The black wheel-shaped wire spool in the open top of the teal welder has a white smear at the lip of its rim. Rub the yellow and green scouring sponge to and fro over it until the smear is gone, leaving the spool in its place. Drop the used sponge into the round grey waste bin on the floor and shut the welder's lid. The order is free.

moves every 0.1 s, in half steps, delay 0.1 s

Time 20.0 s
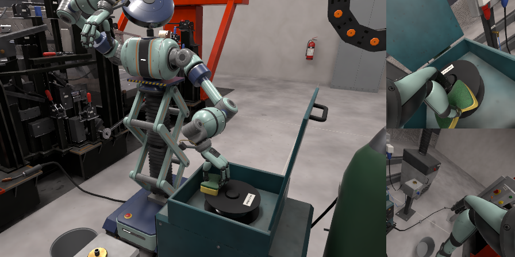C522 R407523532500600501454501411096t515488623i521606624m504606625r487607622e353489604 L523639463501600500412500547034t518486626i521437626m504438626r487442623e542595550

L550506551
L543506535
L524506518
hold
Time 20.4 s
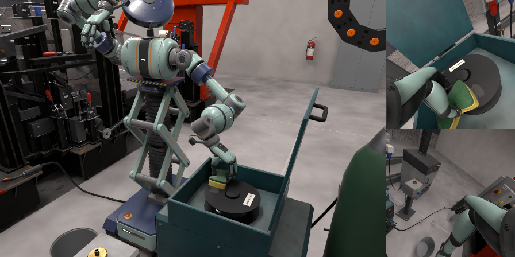C522 R407523532500600501454501411096t515488623i521606624m504606625r487607622e353489604 L530639470500600500411500547034t518486626i521437626m504439626r487443623e550593556

hold
hold
L495508482
L478508444
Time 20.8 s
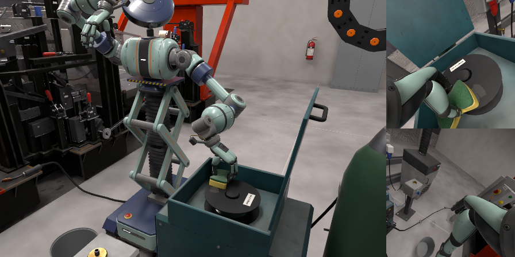C522 R407523533500600501454500411096t515488623i521606624m504606625r487607622e353489604 L529640466500600501411500546034t515487625i521437626m504439626r487442623e549593555

L465508419
L461508416498500501500
L477506451
L504506511
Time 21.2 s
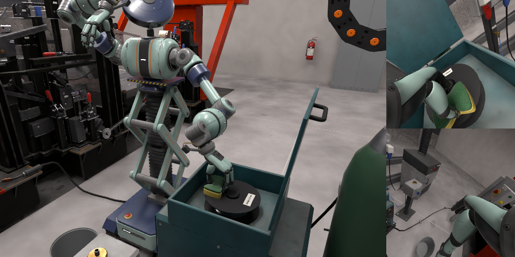C522 R407523532500600501454501411096t515488623i521606624m504606625r487607622e353489604 L523639453500600501411500546033t514486625i521437626m504439626r487442623e535594543

L526504550497500499500
L536506565
hold
L496508491
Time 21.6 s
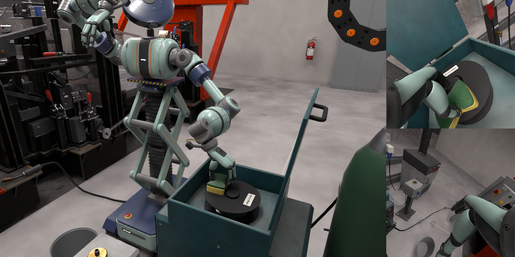C522 R408523533500600501454500411096t515488623i521606624m504606625r487607622e353489604 L528639461501600499411501546034t518487626i521437626m504439626r487442623e543594550

L476510456
L468508444
hold
L507506519
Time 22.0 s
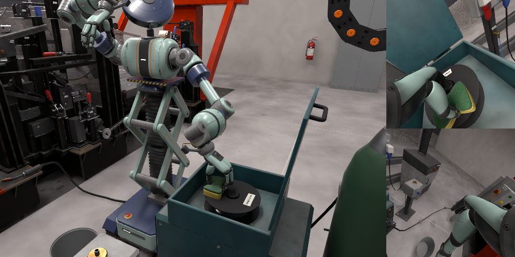C522 R407523532500600501454501411096t515488623i521606624m504606625r487607622e353489604 L523639453501600500411501546033t515486625i521437626m504439626r487442623e534594543

L526504552
L536506565
hold
L496508491
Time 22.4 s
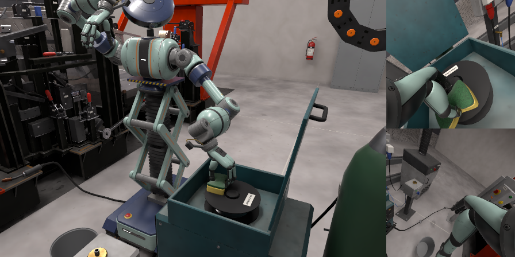C522 R408523533500600501454500411096t515488623i521606624m504606625r487607622e353489604 L528639461501600499411501546034t518487626i521437626m504439626r487442623e543595551

L476510456
L468508444
hold
L506506517
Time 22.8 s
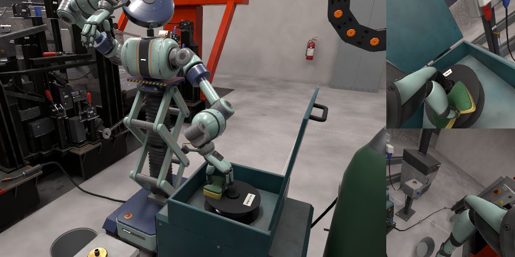C522 R407523532500600501454501411096t515488623i521606624m504606625r487607622e353489604 L523639452501600500411501546033t514486625i521437626m504439626r487442623e534595543

L528504551
L536506565
hold
L496508491
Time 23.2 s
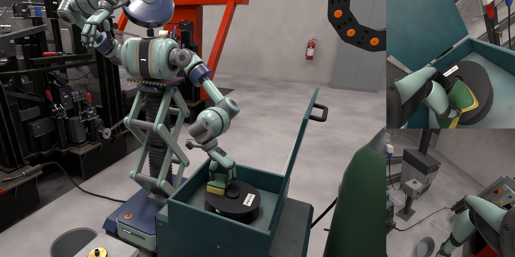C522 R408523533500600501454500411096t515488623i521606624m504606625r487607622e353489604 L528639461500600499411501546034t518487626i521437626m504439626r487442623e543595551

L476510456
L466508445
L475506473
L494506524
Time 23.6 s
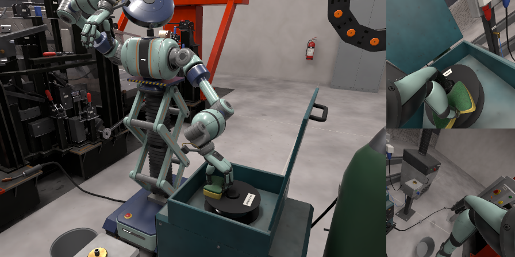C522 R407523532500600501454501411096t515488623i521606624m504606625r487607622e353489604 L522639452501600500411501546033t514486625i521437626m504439626r487442623e534595543

L510506560
L518506575
L508508548
L485510495
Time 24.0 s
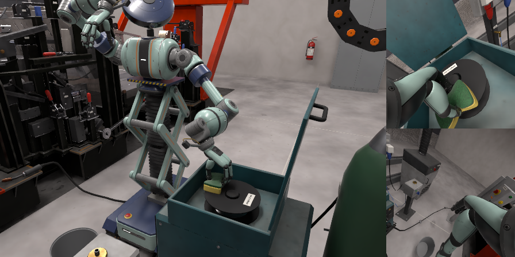C522 R408523533500600501454500411096t515488623i521606624m504606625r487607622e353489604 L524639463501600499411501546033t518486626i521437626m504438626r487442623e542597551

L469510458
L466508445
L480506469
L507506519
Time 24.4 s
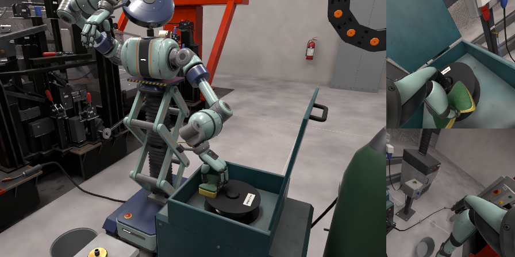C522 R407523532500600501454501411096t515488623i521606624m504606625r487607622e353489604 L518639454501600500411501546033t515486625i521437626m504438626r487442623e532597544

L529506553
L536506565
L522506541
L495508491
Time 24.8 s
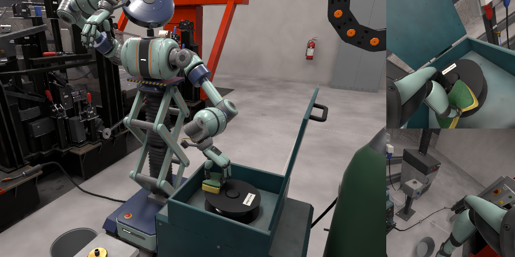C522 R408523533500600501454500411096t515488623i521606624m504606625r487607622e353489604 L523639464500600499411501546033t518486626i521437626m504438626r487442623e541598551

L476510456
L468508444
hold
L506506517
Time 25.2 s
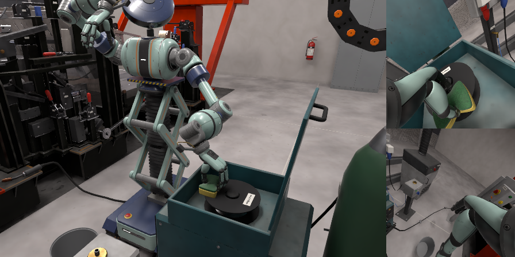C522 R407523532500600501454501411096t515488623i521606624m504606625r487607622e353489604 L518639455501600500411501546033t515486625i521437626m504438626r487442623e532597544

L529504553
L536506565
hold
L496508491
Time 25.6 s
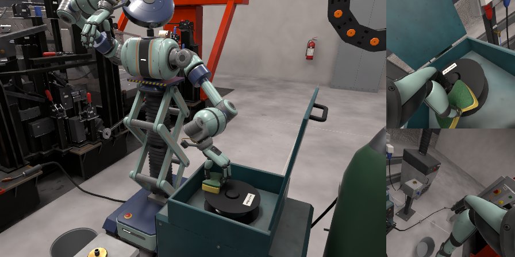C522 R408523533500600501454500411096t515488623i521606624m504606625r487607622e353489604 L523639464500600499411501546033t518486626i521437626m504438626r487442623e541598552

L476510456
L468508444
hold
L508506516
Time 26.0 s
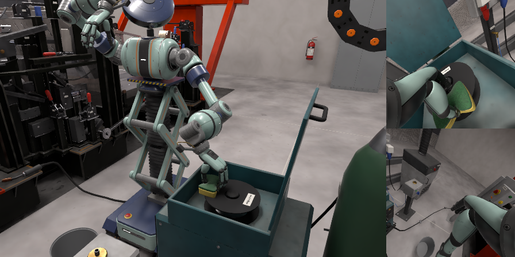C522 R407523532500600501454501411096t515488623i521606624m504606625r487607622e353489604 L519639455501600500411501546033t515486625i521437626m504438626r487442623e532597544

L528504551
L536506565
L541508561
L550506551
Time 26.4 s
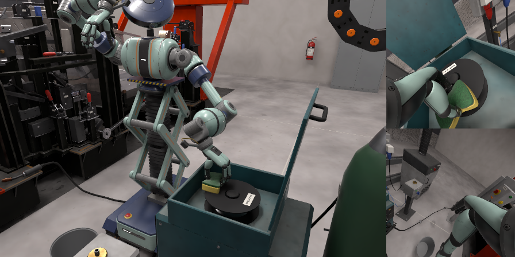C522 R407523533500600501454501411096t515488623i521606624m504606625r487607622e353489604 L526639467500600499411501546034t518486626i521437626m504439626r487443623e542598553

L542506535
L524508518
hold
L505506507
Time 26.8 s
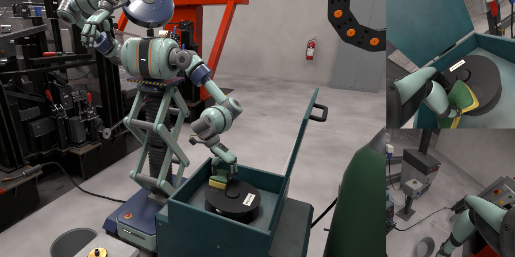C522 R407523532500600501454501411096t515488623i521606624m504606625r487607622e353489604 L529639469500600500411500546034t518487626i521437626m504439626r487443623e547598557

hold
L500506496
L487508460
L471510425502500499500
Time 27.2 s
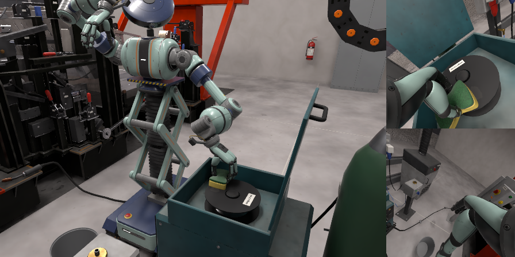C522 R408523533500600500454500411096t515488623i521606624m504606625r487607622e353489604 L528639463500600500411500546033t515487625i521437626m504439626r487442623e543598554

L463508416
L468506433
L496506489
L521504539
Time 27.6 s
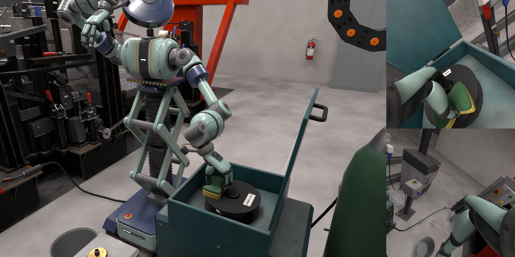C522 R407524532500600501454501411096t515488623i521606624m504606625r487607622e353489604 L524639454501600501411500546034t516487625i521437626m504439626r487442623e533597544

L535504564
L531506557
L506508510
L483510466
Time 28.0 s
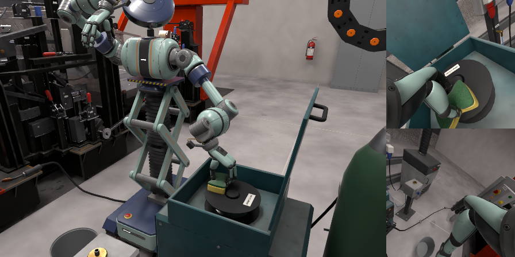C522 R408523533500600501454500411096t515488623i521606624m504606625r487607622e353489604 L527639461501600500411500546034t517487626i521437626m504439626r487442623e540598551

L470510445
L473508453
L497506497
L520506541
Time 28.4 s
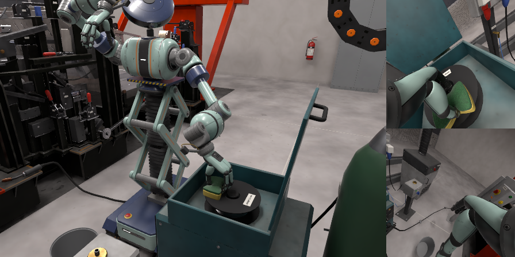C522 R407523532500600501454501411096t515488623i521606624m504606625r487607622e353489604 L524639454501600500411501546034t517487625i521437626m504439626r487442623e533597544

L533506562
L531506557
L507508512
L483510466
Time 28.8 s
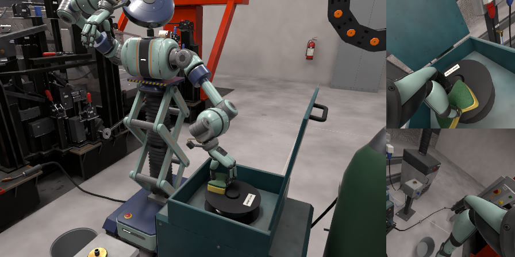C522 R408523533500600501454500411096t515488623i521606624m504606625r487607622e353489604 L527639460501600500411500546034t516487625i521437626m504439626r487442623e539598551

L470510445
L473508453
L495506498
L520506541
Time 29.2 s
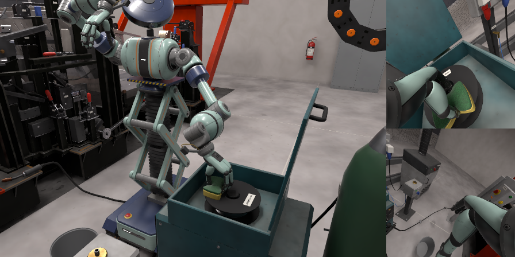C522 R407523532500600501454501411096t515488623i521606624m504606625r487607622e353489604 L523639453501600501411501546033t515486625i521437626m504439626r487442623e532598544

L535506564
L531506557
L506508510
L483510466
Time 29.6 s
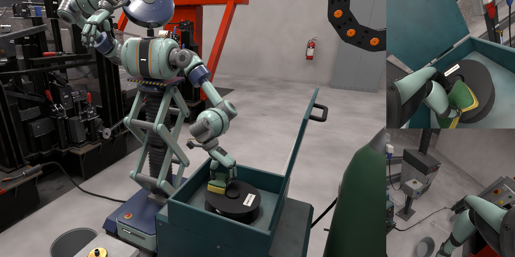C522 R408523533500600501454500411096t515488623i521606624m504606625r487607622e353489604 L527639461501600500411500546034t518487626i521437626m504439626r487442623e539599551

L469508448
L468508457
L485506501
L505504547
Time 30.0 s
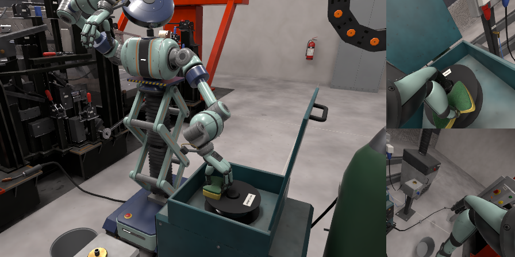C522 R407523532500600501454501411096t515488623i521606624m504606625r487607622e353489604 L522639455501600500411501546033t516486625i521437626m504438626r487442623e532598545

L517506571
L514506565
L495508519
L475510469
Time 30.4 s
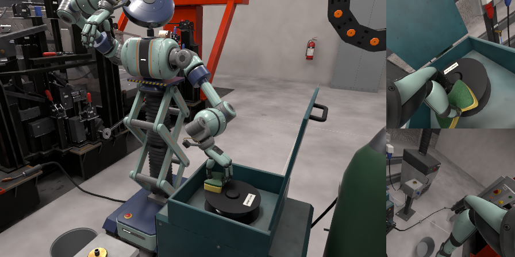C522 R408523533500600501454500411096t515488623i521606624m504606625r487607622e353489604 L523639463501600500411501546033t517486626i521437626m504438626r487442623e538601552

L465510447
L471508453
L497506497
L520506541
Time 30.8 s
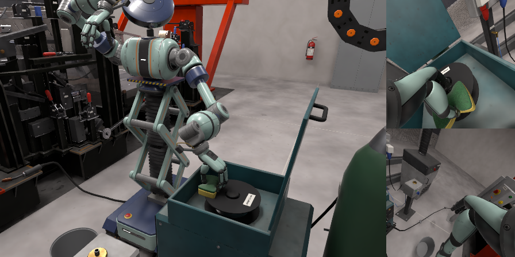C522 R407523532500600501454501411096t515488623i521606624m504606625r487607622e353489604 L519639456501600500411501546033t517486625i521437626m504438626r487442623e530600545

L533506564
L531506557
L506508510
L483510466
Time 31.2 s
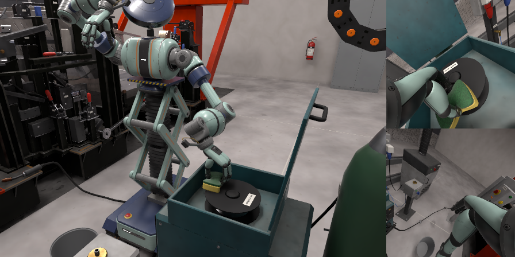C522 R408523533500600501454500411096t515488623i521606624m504606625r487607622e353489604 L522639462501600500411500546033t516486625i521437626m504438626r487442623e537601552

L470508445
L473508453
L497506497
L520506541
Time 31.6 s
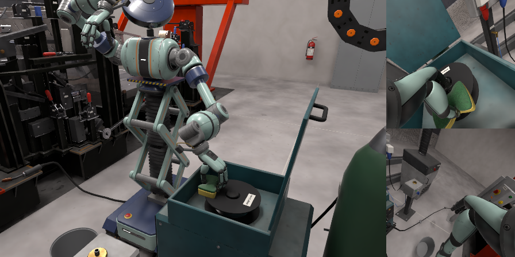C522 R407523532500600501454501411096t515488623i521606624m504606625r487607622e353489604 L519639456501600500411501546033t517486625i521437626m504438626r487442623e530600546

L535506562
L532506556
L507508512
L481510469
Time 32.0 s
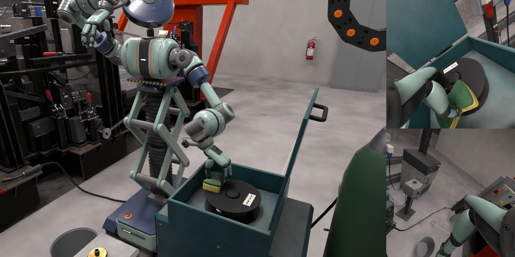C522 R408523533500600501454500411096t515488623i521606624m504606625r487607622e353489604 L523639463501600500411500546034t518486626i521437626m504438626r487442623e537602552

L470508445
L473508453
L497506497
L520504541
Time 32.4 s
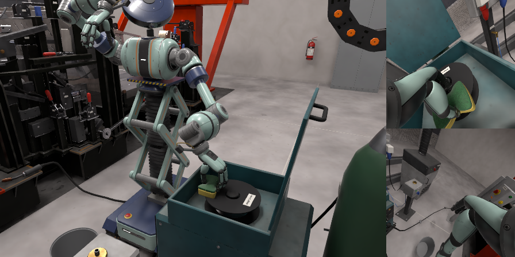C522 R407523532500600501454501411096t515488623i521606624m504606625r487607622e353489604 L519639456501600500411501546033t517486625i521437626m504438626r487442623e530601546

L535506562
L540506566
L546506557
L546506542
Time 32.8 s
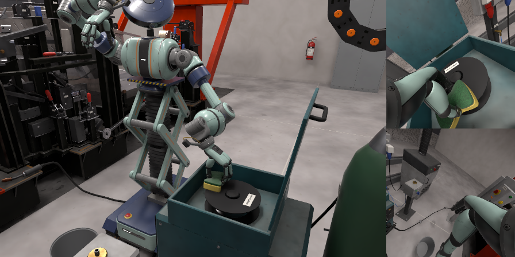C522 R407523533500600501454501411096t515488623i521606624m504606625r487607622e353489604 L526639467500600500411500546034t518486626i521437626m504438626r487443623e540602556

L533506524
hold
hold
hold
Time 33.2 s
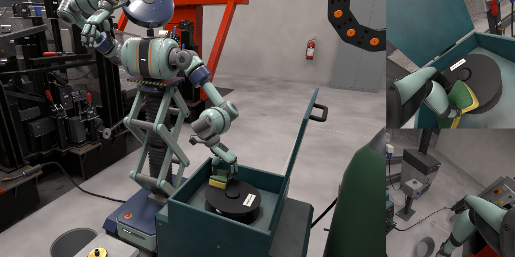C522 R407523532500600501454501411096t515488623i521606624m504606625r487607622e353489604 L529639470500600500411500546034t518487626i521437626m504439626r487443623e543602559

hold
hold
hold
hold
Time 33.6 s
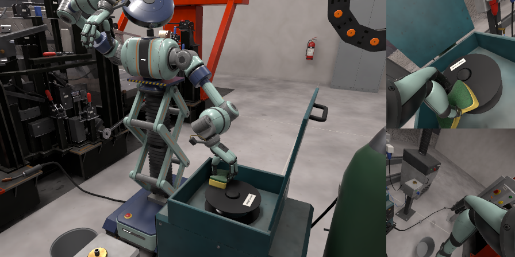C522 R407523532500600501454501411096t515488623i521606624m504606625r487607622e353489604 L530639470500600500411500546034t518487626i521437626m504439626r487443623e543602559

hold
L503506501
L491508465
L476508426500500500500
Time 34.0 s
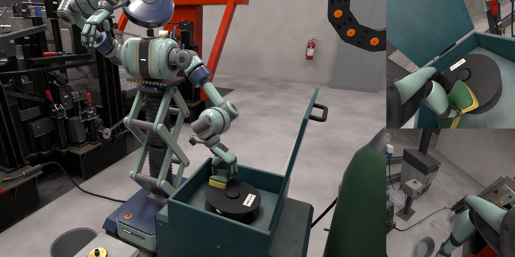C522 R407523533500600501454500411096t515488623i521606624m504606625r487607622e353489604 L529639467501600501411500546034t515487625i521438626m504439626r487442623e541602556

L464508413
L465508426500500500500
L486506475
L514504531
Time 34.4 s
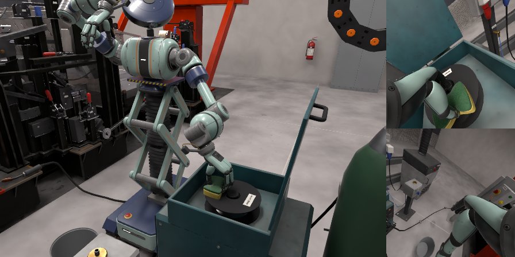C522 R407523532500600501454501411096t515488623i521606624m504606625r487607622e353489604 L523639453501600501411500546034t514487625i521437626m504439626r487442623e530599544

L532504561
L535506562
L512508521
L485510473
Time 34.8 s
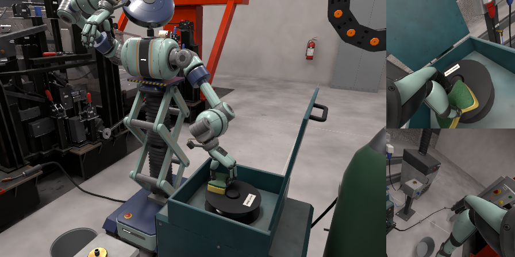C522 R408523533500600501454500411096t515488623i521606624m504606625r487607622e353489604 L527639460500600501411500546034t517487626i521437626m504439626r487442623e537601552

L471510447
L468508446
L491506488
L518504536
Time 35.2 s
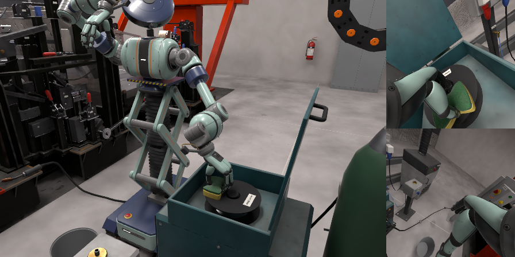C522 R407523532500600501454501411096t515488623i521606624m504606625r487607622e353489604 L523639452501600501411500546034t515486625i521437626m504439626r487442623e529600545

L534504560
L535506562
L512508521
L485510473
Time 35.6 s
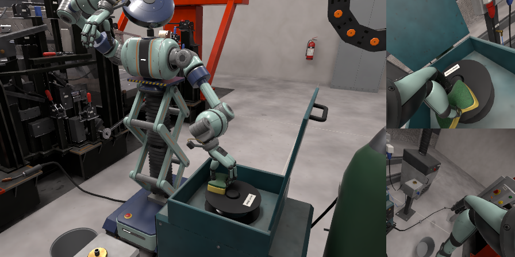C522 R408523533500600501454500411096t515488623i521606624m504606625r487607622e353489604 L528639461500600500411500546034t518487626i521437626m504439626r487442623e536602552

L470510449
L469508448
L484506491
L501504542
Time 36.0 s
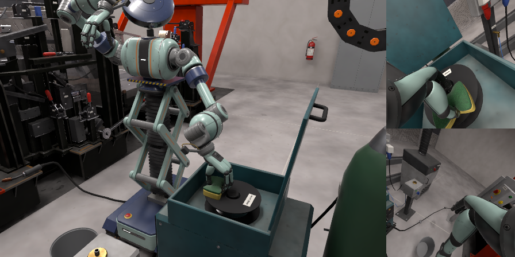C522 R407523532500600501454501411096t515488623i521606624m504606625r487607622e353489604 L523639453501600501411500546033t515486625i521437626m504438626r487442623e529600545

L510506571
L513506572
L498508529
L480510476
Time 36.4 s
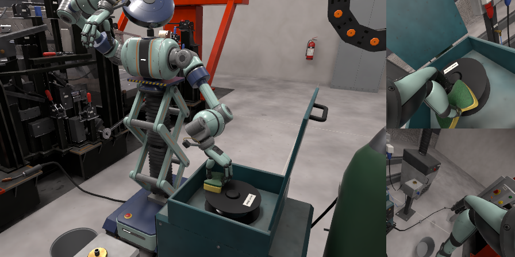C522 R408523533500600501454500411096t515488623i521606624m504606625r487607622e353489604 L523639463500600500411500546033t518486626i521437626m504438626r487442623e535604553

L469510448
L468508446
L491506487
L518504536
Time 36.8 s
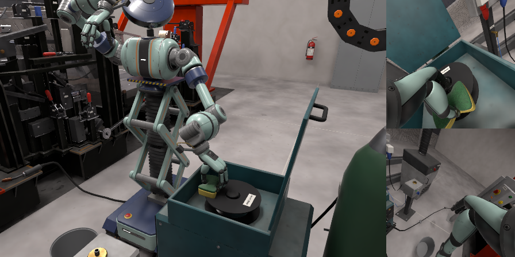C522 R407523532500600501454501411096t515488623i521606624m504606625r487607622e353489604 L519639455501600501411500546033t515486625i521437626m504438626r487442623e527602546

L532506561
L535506562
L512506521
L485508473
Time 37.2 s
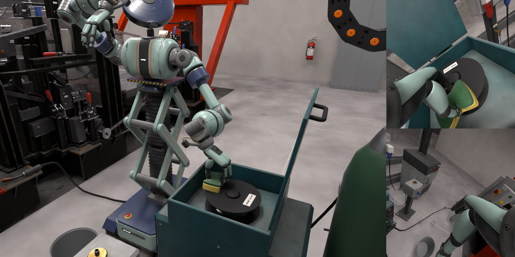C522 R408523533500600501454500411096t515488623i521606624m504606625r487607622e353489604 L523639463500600500411500546033t518486626i521437626m504438626r487442623e534604553

L472510449
L471508447
L491506487
L517504534
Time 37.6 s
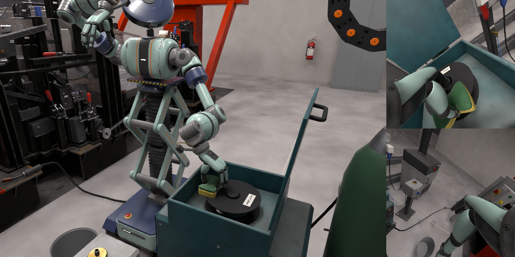C522 R407523532500600501454501411096t515488623i521606624m504606625r487607622e353489604 L519639455501600501411500546033t515486625i521437626m504438626r487442623e527602546

L532506561
L539506567
L544506558
L550506545
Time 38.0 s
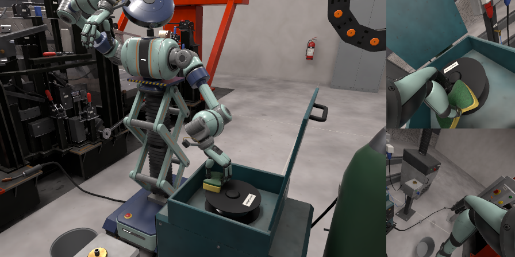C522 R407523533500600501454501411096t515488623i521606624m504606625r487607622e353489604 L526639467500600500411500546034t518486626i521437626m504439626r487443623e537605556

L536508527
hold
L507506508
hold
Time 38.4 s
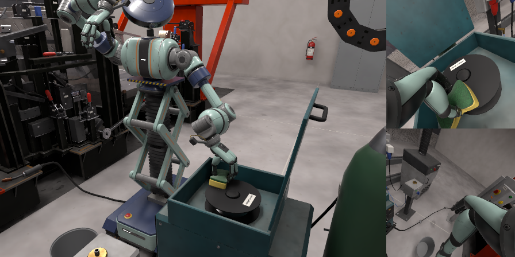C522 R407523532500600501454501411096t515488623i521606624m504606625r487607622e353489604 L529639469500600500411500546034t518487626i521437626m504439626r487443623e540605559

L505502507
L504480505499500498500
L502452506
L494426507
